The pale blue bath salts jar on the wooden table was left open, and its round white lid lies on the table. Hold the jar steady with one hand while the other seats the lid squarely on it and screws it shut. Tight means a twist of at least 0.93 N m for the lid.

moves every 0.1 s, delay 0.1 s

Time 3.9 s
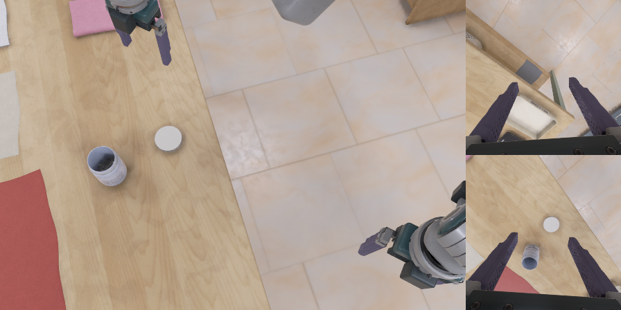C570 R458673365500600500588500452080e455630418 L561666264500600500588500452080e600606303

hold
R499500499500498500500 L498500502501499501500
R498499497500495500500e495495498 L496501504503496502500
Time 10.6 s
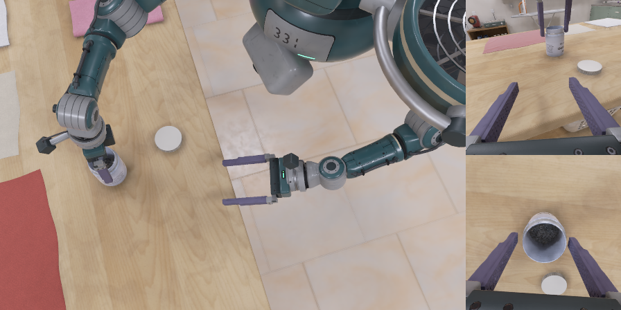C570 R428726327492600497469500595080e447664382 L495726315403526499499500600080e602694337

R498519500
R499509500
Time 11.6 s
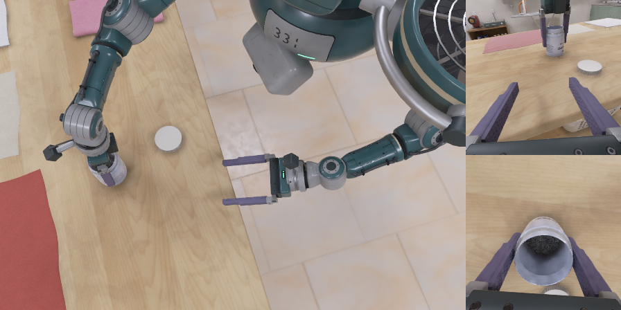C570 R427734327492600497469500595068e449667381 L495726315403526499499500600080e602694337

hold
hold
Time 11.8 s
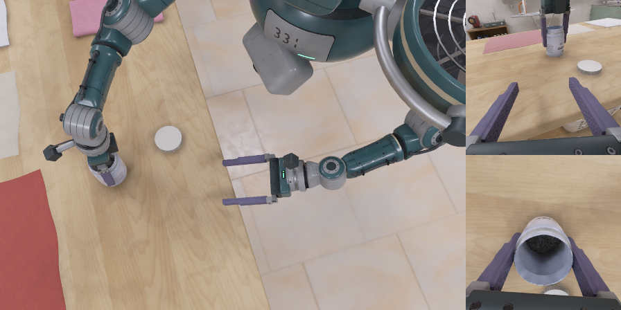C570 R427734327492600497469500595068e449667381 L495726315403526499499500600080e602694337

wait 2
R501495500
R504490499
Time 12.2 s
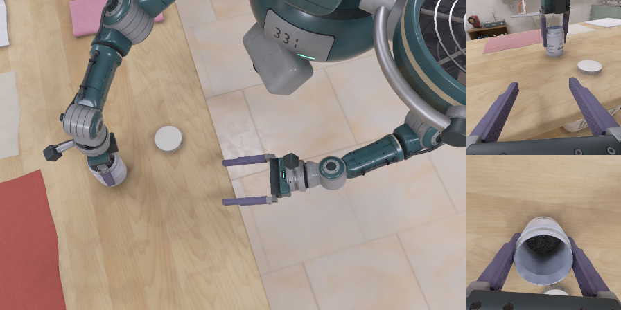C570 R427734327492600497469500595068e449667381 L495726315403526499499500600080e602694337

R512486496
R523485493
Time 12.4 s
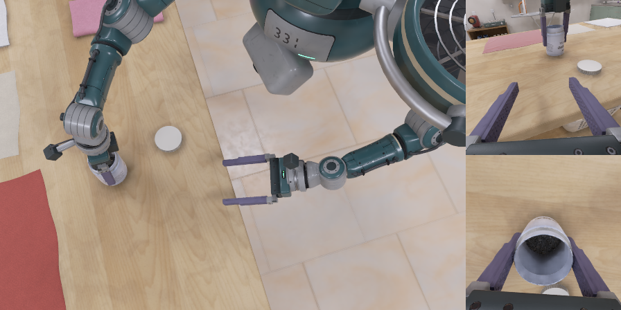C570 R427733327492600497469500595068e449667381 L495726315403526499499500600080e602694337

R536487491
R546491489
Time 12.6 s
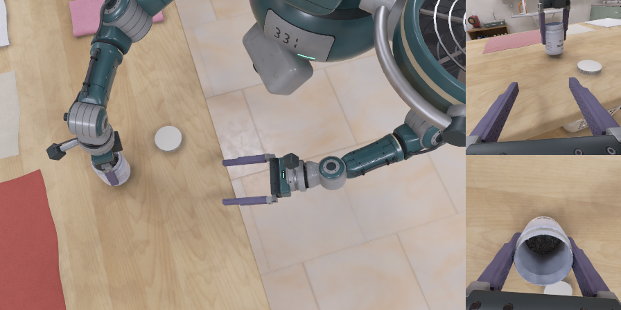C570 R432730325491600497469500595068e448666381 L495726315403526499499500600080e602694337

R551496487
R553499485
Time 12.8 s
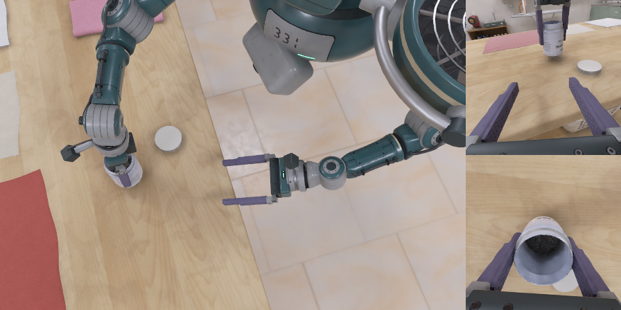C570 R438728324491600497469500595068e449668381 L495726315403526499499500600080e602694337

R552502485
R550504486
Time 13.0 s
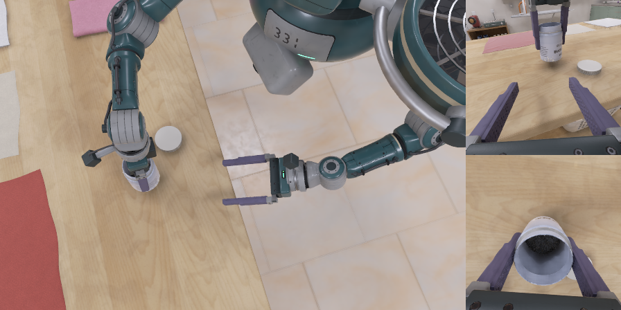C570 R451728321491600497469500595068e452669378 L495726315403526499499500600080e602694337

R543509489
R534512491
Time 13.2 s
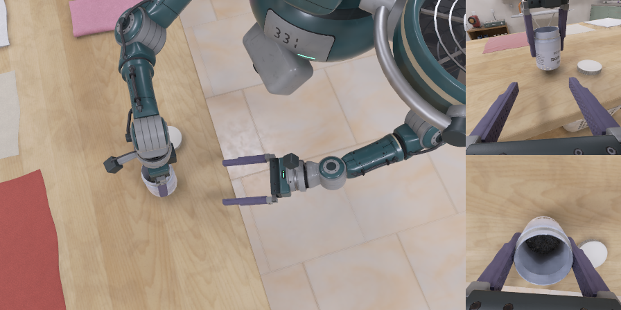C570 R461729318491600497469500595067e456671374 L495726315403526499499500600080e602694337

R519512495
R507510497
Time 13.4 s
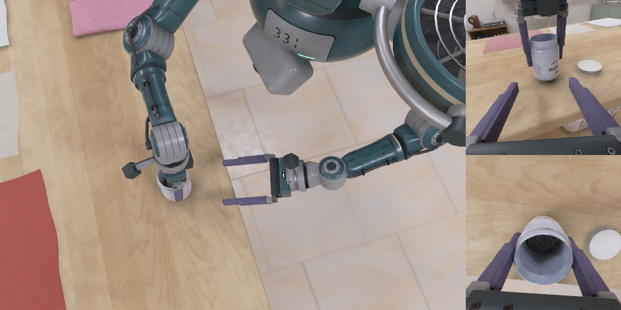C570 R468731316491600497469500595067e460673371 L495726315403526499499500600080e602694337

R500506499
hold
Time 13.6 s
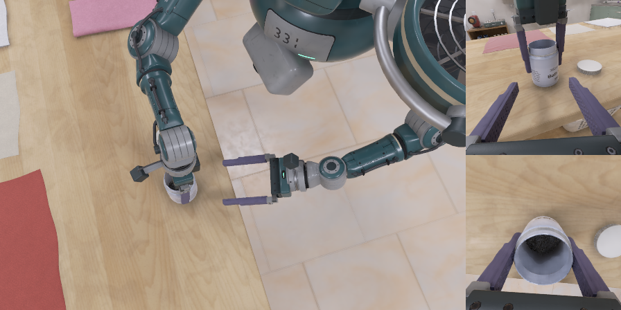C570 R470733315491600497469500595067e461674371 L495726315403526499499500600080e602694337

hold
R500501500500500500514
hold
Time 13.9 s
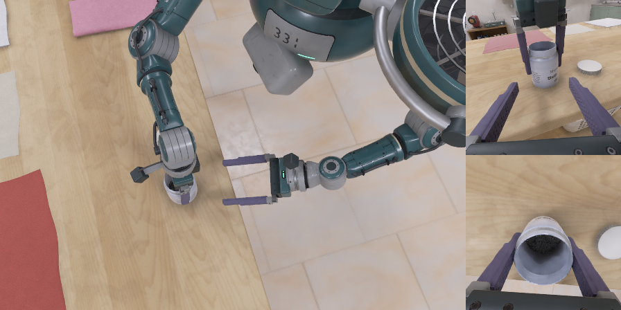C570 R470734315492600497469500595067e461674371 L495726315403526499499500600080e602694337

hold
hold
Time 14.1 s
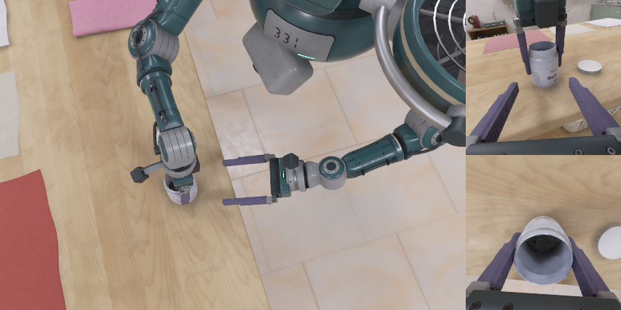C570 R470734315492600497469500595067e461674371 L495726315403526499499500600080e602694337

R500500500
hold
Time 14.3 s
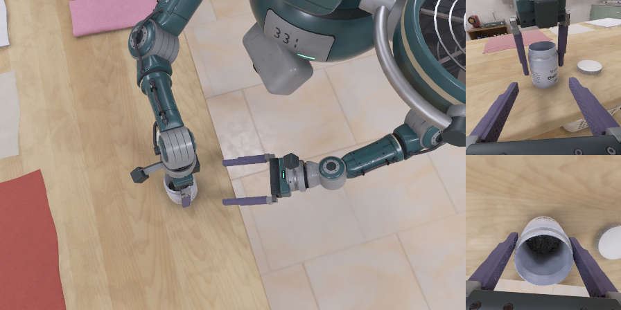C570 R470734315492600497469500595080e461674371 L495726315403526499499500600080e602694337

R500499500
R499494500
R497488499501500499500
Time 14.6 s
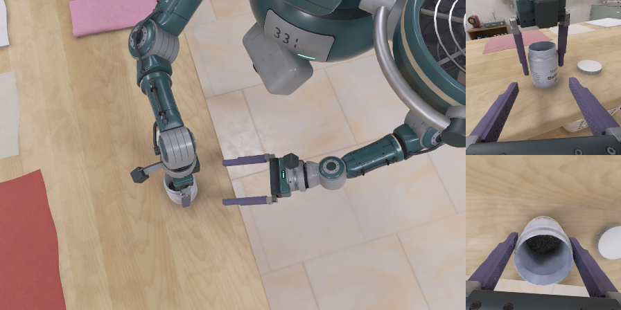C570 R470734315492600497469500595080e461674371 L495726315403526499499500600080e602694337

R494476498501500498500
R492466498501499498500
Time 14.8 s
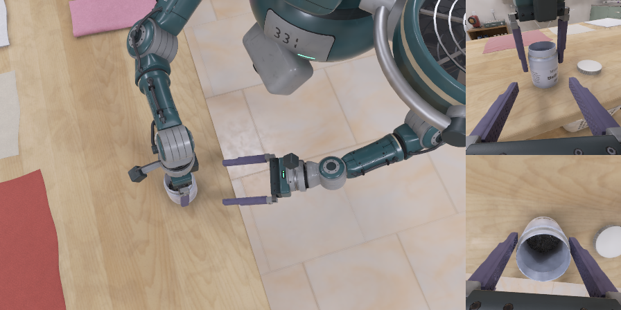C570 R470731315492600498469500595080e461673371 L495726315403526499499500600080e602694337

R489457500501497498500
R487456506501494498500e483477502
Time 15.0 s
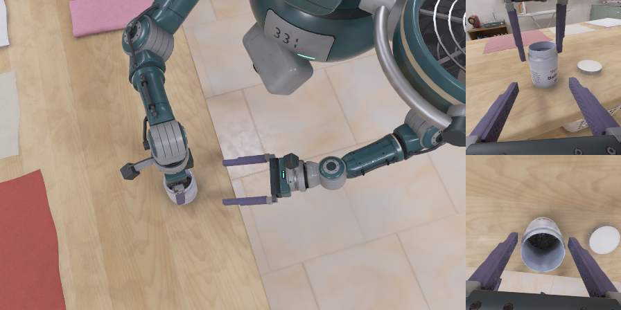C570 R468725315493600498468500595080e459671370 L495726315403526499499500600080e602694337

R487468522501489498500e473477517
R489485540501484497500e468484534 L499501500
